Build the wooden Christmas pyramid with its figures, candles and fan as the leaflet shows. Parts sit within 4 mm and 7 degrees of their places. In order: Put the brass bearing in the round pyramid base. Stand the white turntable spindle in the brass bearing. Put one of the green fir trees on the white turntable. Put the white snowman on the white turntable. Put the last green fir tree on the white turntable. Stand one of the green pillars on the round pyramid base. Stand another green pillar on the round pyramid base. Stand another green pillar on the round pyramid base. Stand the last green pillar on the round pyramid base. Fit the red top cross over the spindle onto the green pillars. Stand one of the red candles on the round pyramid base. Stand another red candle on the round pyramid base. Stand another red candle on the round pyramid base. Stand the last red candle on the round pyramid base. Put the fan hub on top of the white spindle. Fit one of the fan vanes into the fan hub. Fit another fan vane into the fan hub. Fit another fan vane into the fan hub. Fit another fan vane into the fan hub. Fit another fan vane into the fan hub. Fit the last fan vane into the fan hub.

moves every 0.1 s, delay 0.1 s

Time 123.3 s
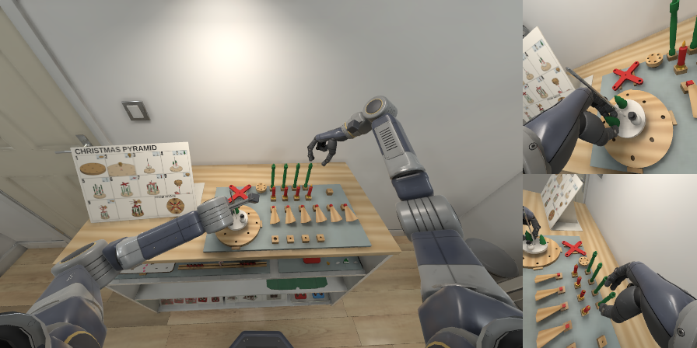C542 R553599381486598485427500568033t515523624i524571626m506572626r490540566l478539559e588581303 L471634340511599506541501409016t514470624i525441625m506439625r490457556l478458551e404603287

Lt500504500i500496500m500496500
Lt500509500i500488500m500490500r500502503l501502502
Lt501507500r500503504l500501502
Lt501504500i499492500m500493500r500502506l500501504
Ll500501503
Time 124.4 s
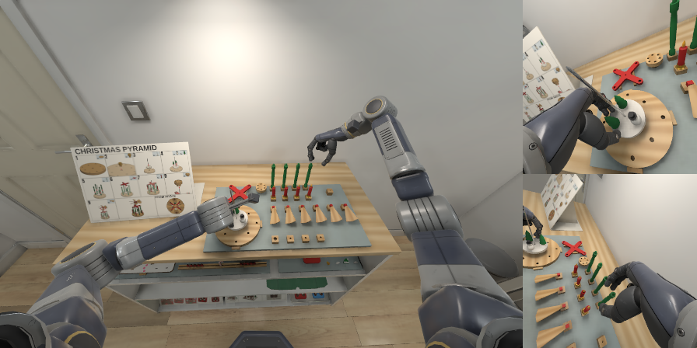C542 R553599381486598485427500568033t515523624i524571626m506572626r490540566l478539559e588581303 L471634340511599506541501409036t515479624i524428625m506428625r490460565l479461559e404603287

L500497499
L499494498
L499490498
L498487498
L497486497
L497485496
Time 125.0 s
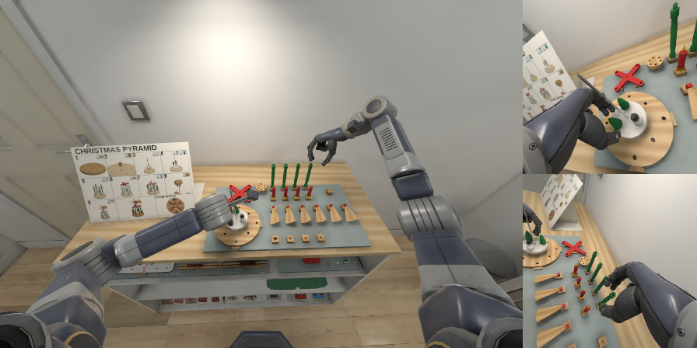C542 R553599381486598485427500568033t515523624i524571626m506572626r490540566l478539559e588581303 L470630339511599506541501409036t515479624i524428625m506428625r490460566l479461560e404602288

L494485495
L491485493
L488485492e491493497
L486487492
L484489493500505500500
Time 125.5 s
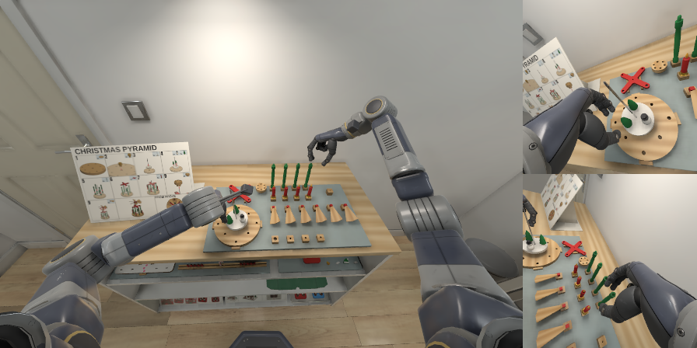C542 R553599381486598485427500568033t515523624i524571626m506572626r490540566l478539559e588581303 L465621336511599506541501409036t515479624i524428625m506428625r490460566l479461560e400599287

L482491494500512500500
L480493495500515500500
L479495495500516499500
L478496495500516499500e478497465
L478496495500515500500
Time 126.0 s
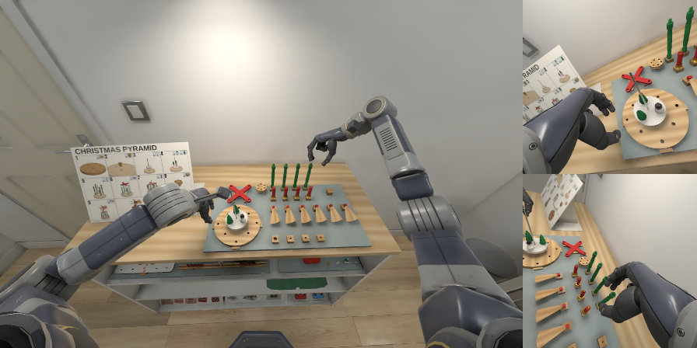C542 R553599381486598485427500568033t515523624i524571626m506572626r490540566l478539559e588581303 L456617334512599504521501402036t515479624i524428625m506428625r490460566l479461560e390598274

L479496496500515500500
L479496496499516500500
L479496496499516500500
L479497497500516499500e493495474
L479496497500516499500
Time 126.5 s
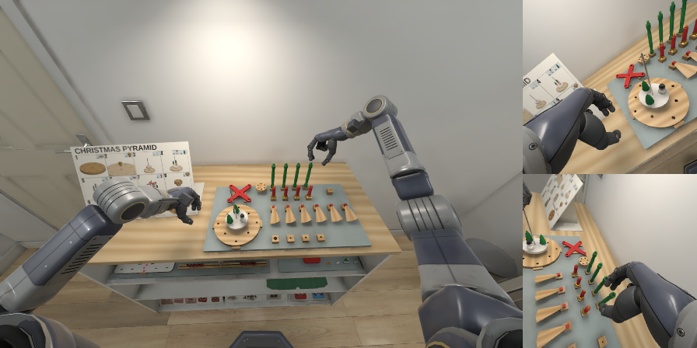C542 R553598381486598485427500568033t515523624i524571626m506572626r490540566l478539559e588580303 L444615332513599499491500400036t515479624i524428625m506428625r490460566l479461560e382596257

L479496497500515500500
L482497497500513500500
L487498497500510500500
L493498497500505500500
L498499498
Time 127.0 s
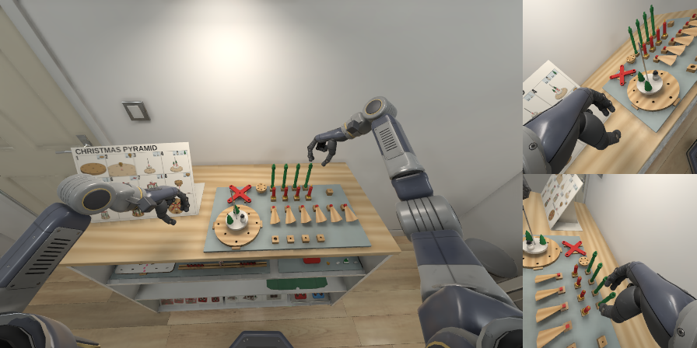C541 R555599380486598485427500568033t515523624i524571626m506572626r490540566l478539559e590580302 L436613330513599495464500407036t515479624i524428625m506427625r490460566l479461560e381595247

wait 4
L501500499
hold
hold
R499503503502502498500
R498506508504504496500
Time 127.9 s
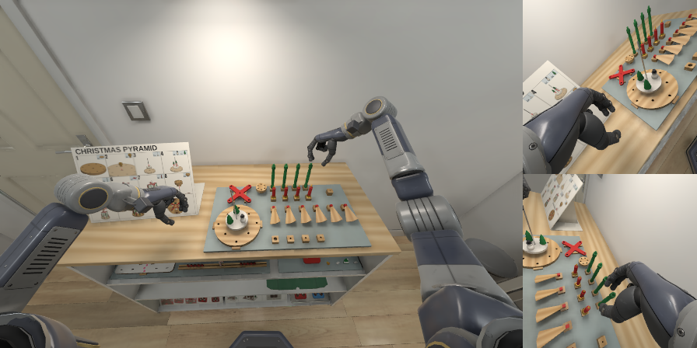C542 R553599381486598485427500568033t515523624i524571626m506572626r490540566l478539559e588581303 L434614330513599495464500407036t515479624i524428625m506427625r490460566l479461560e380595248

R498510513506506494500
R498513517508507492500
R497514515508507492500
R498512511507506494500
R500511506504503496500
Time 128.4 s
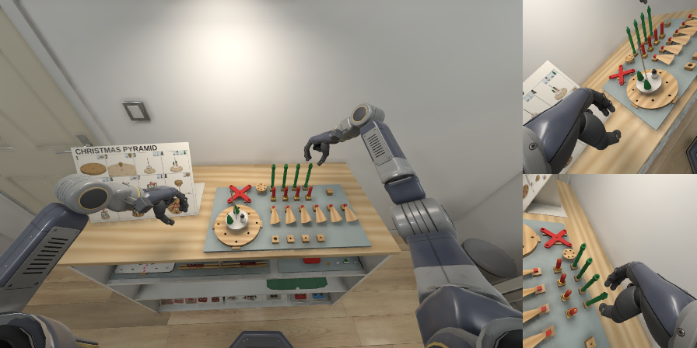C542 R552605389497600497435500576033t515523624i524571626m506572626r490540566l478539559e587584303 L434614330513599495464500407036t515479624i524428625m506427625r490460566l479461560e380595248

R501509503
R500509501
R500510499
R500510498
R500509499
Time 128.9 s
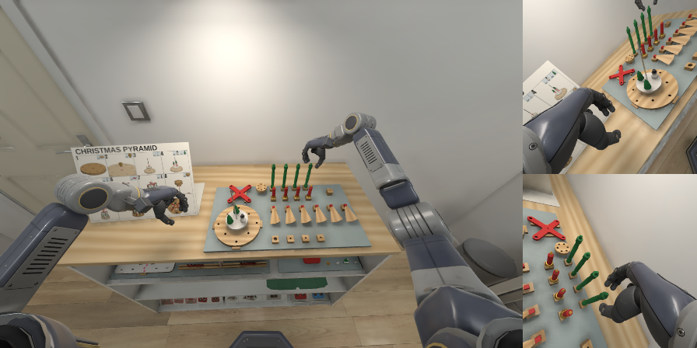C542 R552611392500600500437500577033t515523624i524571626m506572626r490540566l478539559e586587302 L434614330513599495464500407036t515479624i524428625m506427625r490460566l479461560e380595248

R501507499
R501505499
hold
R500500498
Rt500505500i500495500m500495500
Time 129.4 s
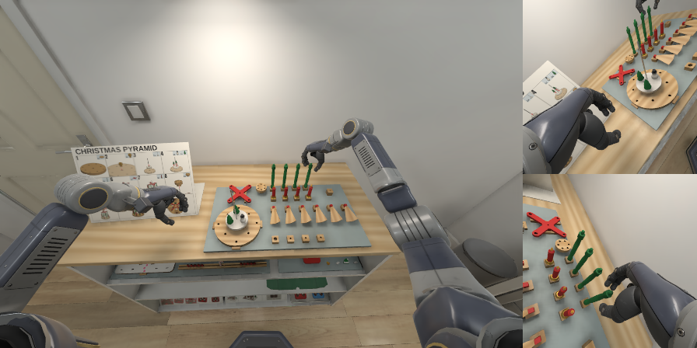C542 R552615392500600500437500577033t515523624i524571626m506572626r490540566l478539559e586589302 L434614330513599495464500407036t515479624i524428625m506427625r490460566l479461560e380595248

Rm500494500
Rt500505500i500494500m500494500
Rt500505500i500494500m500494500
Rt500504500i500494500m500494500
Rt500504500i500494500m500494500
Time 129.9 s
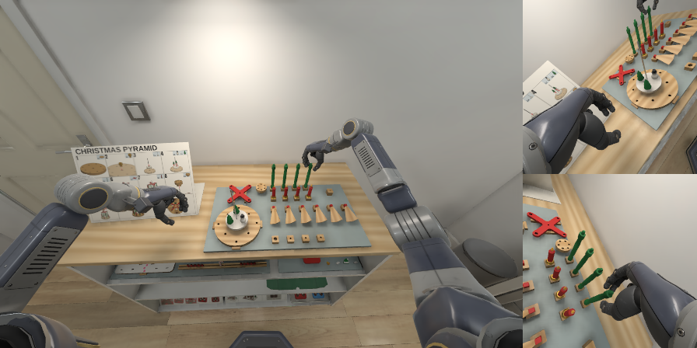C542 R552615391500600500437500577019t515529625i524563626m506564626r490540566l478539559e586589302 L434614330513599495464500407036t515479624i524428625m506427625r490460566l479461560e380595248

Rt500505500i500494500m500494500
Rt500505500i500494500m500494500
Rt500503500i500494500m500494500
Rt500505498i499497498m500497498
Rt501512496i499496498m499496497r500501498l501501499
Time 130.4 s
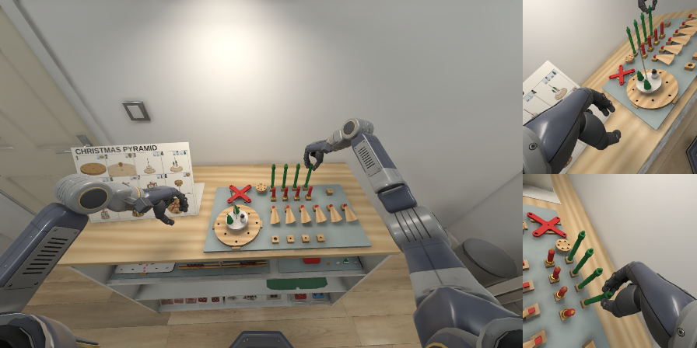C541 R554614390500600500437500578010t515532625i524556626m507557627r490540566l478539559e588588300 L435613330513599495464500407036t515479624i524428625m506427625r490460566l479461560e382595247

Rt502519493i498494496m499494495r500500497l501501497
Ri498492497m499492496r500500497
Rt502517494i498490496r500500497l501500497
Rr500500497
Rl500500498
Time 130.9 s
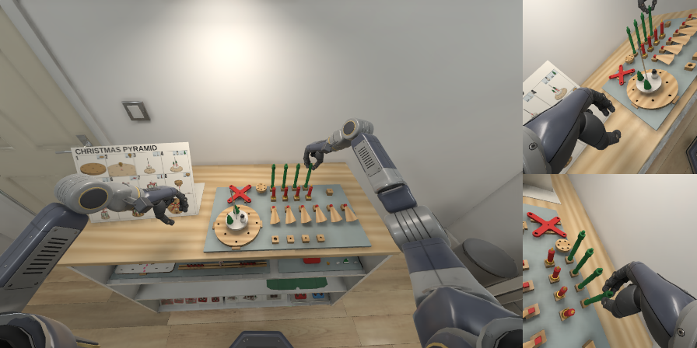C542 R552615391500600500437500577007t515535624i524557625m506556625r490540562l479540556e586589301 L434614330513599495464500407036t515479624i524428625m506427625r490460566l479461560e380595248

Rr500500497l500500498
hold
R500497499t501516495r500501497l500501498
R501496499
R501494499
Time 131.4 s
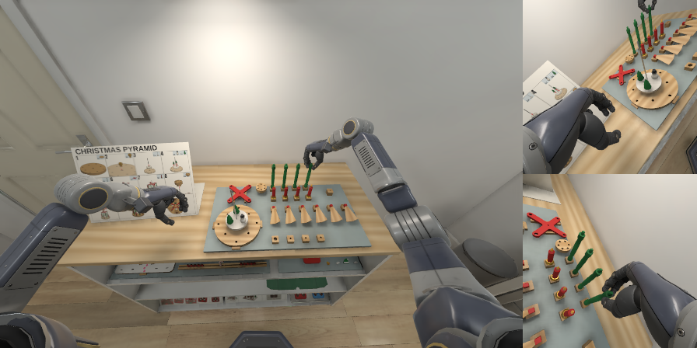C542 R552614392500600500437500577006t515535624i524557625m506556625r490541558l479540553e586589302 L434614330513599495464500407036t515479624i524428625m506427625r490460566l479461560e380595248

R501494499r500501499l500501499
R500493499
R500493499
R500491499r499501499l500501499
R500489498
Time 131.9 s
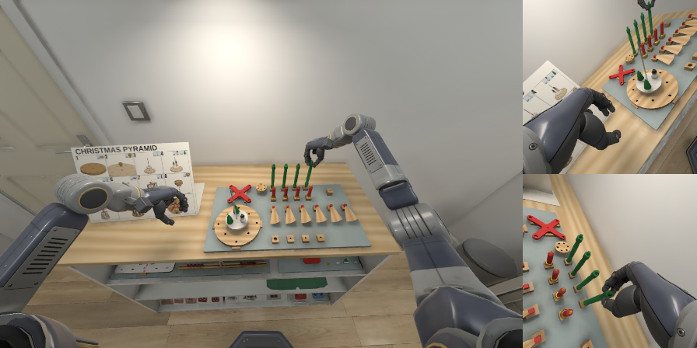C542 R552611392500600500437500577006t515535624i524557625m506556625r490542557l478542551e586586303 L434614330513599495464500407036t515479624i524428625m506427625r490460566l479461560e380595248

R500490498
R500492499
hold
hold
hold
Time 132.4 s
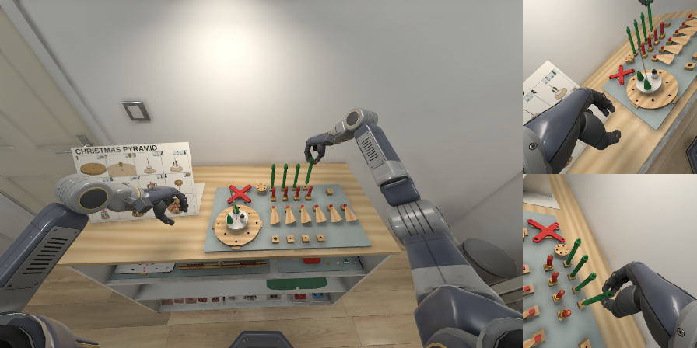C541 R554607391500600500437500578006t515535624i524557625m506556625r490542556l478542551e588584302 L435613330513599495464500407036t515479624i524428625m506427625r490460566l479461560e382595247

R500491497
R500482496
R500472496e503483504
R500467494
R500469490
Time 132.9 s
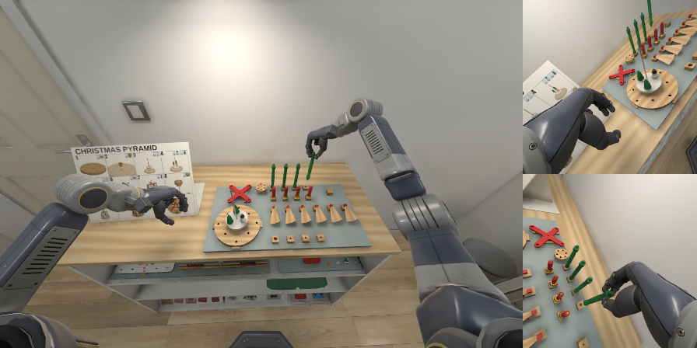C542 R552598391500600500437500577006t515535624i524557625m506556625r490542556l478542551e587581304 L434614330513599495464500407036t515479624i524428625m506427625r490460566l479461560e380595248

R499475485
R497483477
R496491469
R494496465
R491498464i497489496m500494497r500501500e511513488
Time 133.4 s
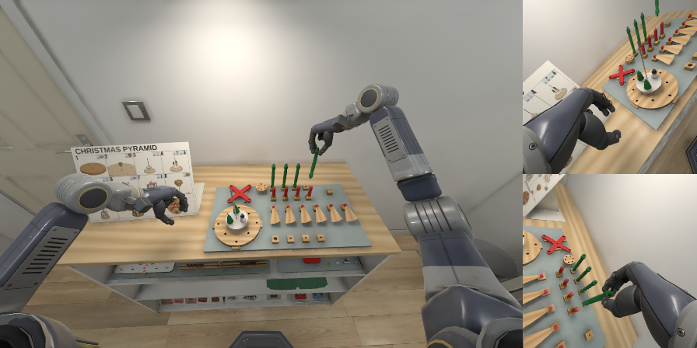C542 R550588379501600501437500578006t515535624i524557625m506556625r490542556l478542551e591580302 L434614330513599495464500407036t515479624i524428625m506427625r490460566l479461560e380595248

R487500468
R483502474499499501500
R477503481499497501500
R472504486500495500500
R468505490500494500500
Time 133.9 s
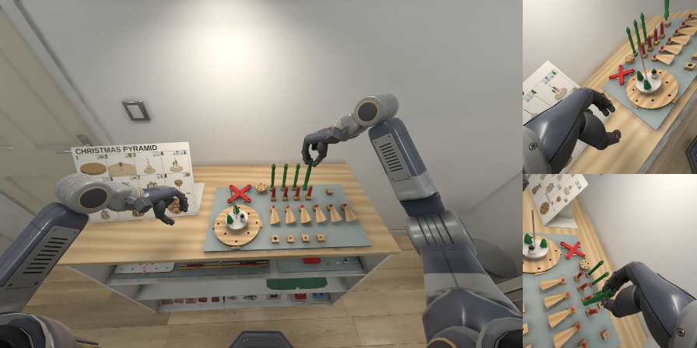C541 R542589364500600500435500576006t515535624i524557626m506556625r490543556l478542551e596586297 L435613330513599495464500407036t515479624i524428625m506427625r490460566l479461560e381594247

R465506492500494500500e488501508
R465506493500495500500
R465504493500495500500
R464504493500494501500
R464505493501494501500
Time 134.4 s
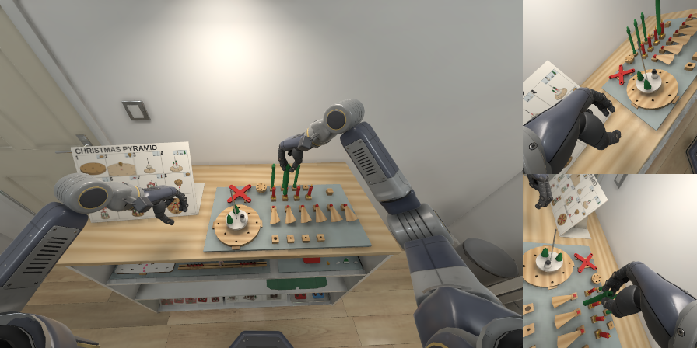C541 R522592360500600500427500568006t515535624i524557626m506556625r490543556l478542551e588587301 L435613330513599495464500407036t515479624i524428625m506427625r490460566l479461560e381594247

R465506493501495500500
R465505492501495500500
R466506491501495500500e483498507
R468507491500495501500
R474507493500497501500
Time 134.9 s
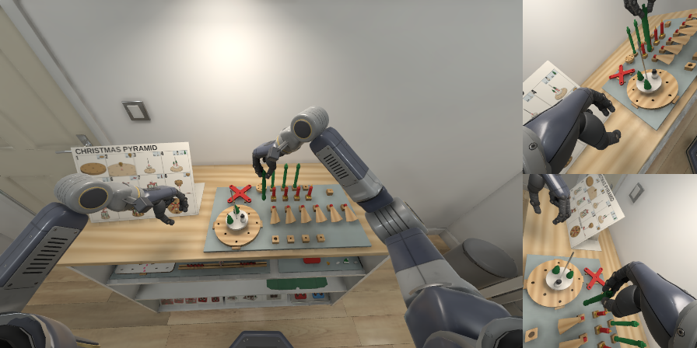C541 R502595357500600502420499560006t515535624i524557626m506556625r490543556l478542551e578587305 L436613330513599495464500407036t515479624i524428625m506427625r490460566l479461560e382594247

R481509494
R484511495
R485512495
R487512496
R490512497
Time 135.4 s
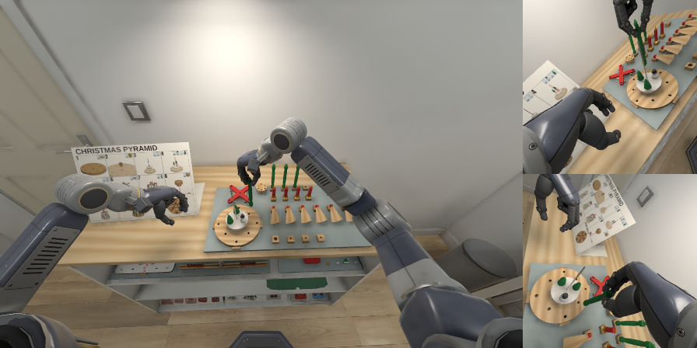C541 R491602354500600501419499559006t515535624i524557626m506556625r490543556l478542551e572590306 L436614330513599495464500407036t515479624i524428625m506427625r490460566l479461560e382595247

R495511497
R500510497
R502508498
R502505499i498488495m501495498
R501502499
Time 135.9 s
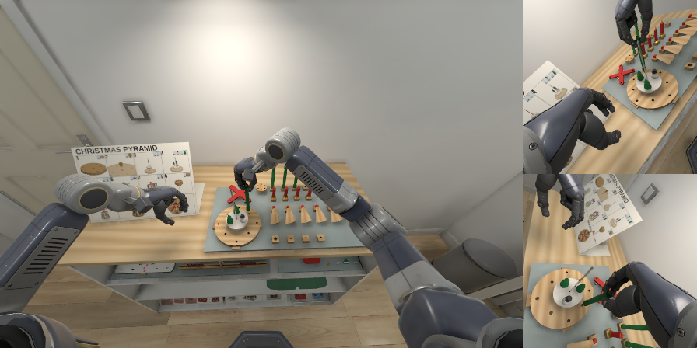C541 R489608353499600501419499559006t515535624i524557626m506556625r490543556l478542551e571593305 L436614330513599495464500407036t515479624i524428625m506427625r490460566l479461560e382595247

hold
hold
hold
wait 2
R502499499
hold
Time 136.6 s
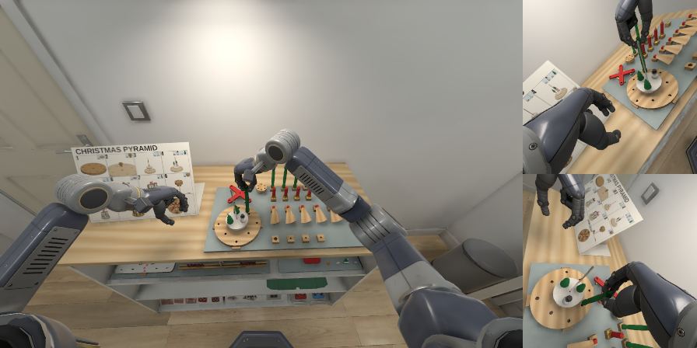C541 R489608354499600501419499559006t514535624i525556625m507557625r490543556l478542551e571594305 L436614330513599495464500407036t515479624i524428625m506427625r490460566l479461560e382595247

hold
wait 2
R501501499501500499500
R501503499
R500503498501500499500e502499501
R501503498502500499500t503516494
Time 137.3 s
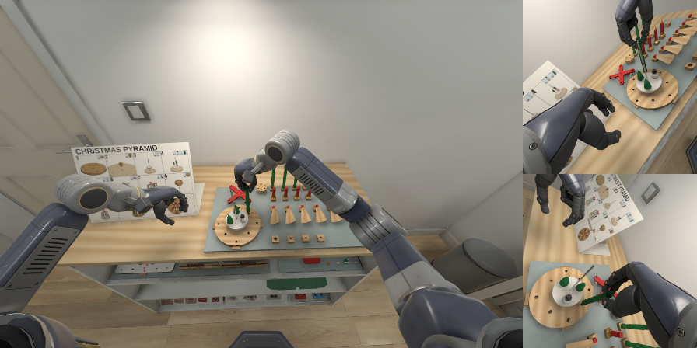C541 R489609354500600502419499559006t514535624i525556625m507557625r490543556l478542551e571594305 L436614330513599495464500407036t515479624i524428625m506427625r490460566l479461560e382595247

R501503499502500499500
R501503499501500499500
R501502499
hold
hold
